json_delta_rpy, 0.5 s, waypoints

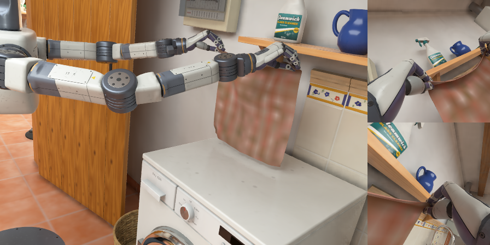R 891 -449 1244, 90 -22 -38, 36 -10 93, 0, tips 14 39 126, 20 53 126, 6 51 126, -12 47 122, -28 49 110. L 793 -146 1243, 84 -39 -38, -34 16 -93, 0, tips 14 -44 125, 20 -52 126, 4 -47 126, -12 -44 120, -28 -49 109. Base. Camera 203 -1236 1361, 37 87 -33, 93 -36 11

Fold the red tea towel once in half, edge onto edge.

{"right": {"position": {"x": 12.9, "y": 3.7, "z": -2.4}, "rotation": {"roll": 0.0, "pitch": -0.1, "yaw": -0.2}, "thumb": {"thumb_x": 2.9, "thumb_y": 19.7, "thumb_z": -7.2}, "index": {"index_x": 0.6, "index_y": -11.2, "index_z": -4.5}, "middle": {"middle_x": -1.2, "middle_y": -6.0, "middle_z": -3.0}, "ring": {"ring_x": 0.0, "ring_y": 0.5, "ring_z": -0.1}, "little": {"little_x": 0.1, "little_y": 0.0, "little_z": 0.0}}, "left": {"position": {"x": 13.0, "y": 4.3, "z": -1.3}, "rotation": {"roll": -0.1, "pitch": -0.1, "yaw": 0.1}, "thumb": {"thumb_x": 2.6, "thumb_y": -17.7, "thumb_z": -6.9}, "index": {"index_x": 0.1, "index_y": 12.5, "index_z": -5.2}, "middle": {"middle_x": 0.0, "middle_y": 5.0, "middle_z": -3.0}, "ring": {"ring_x": 0.0, "ring_y": -1.6, "ring_z": 0.9}, "little": {"little_x": 0.1, "little_y": 0.0, "little_z": 0.0}}}
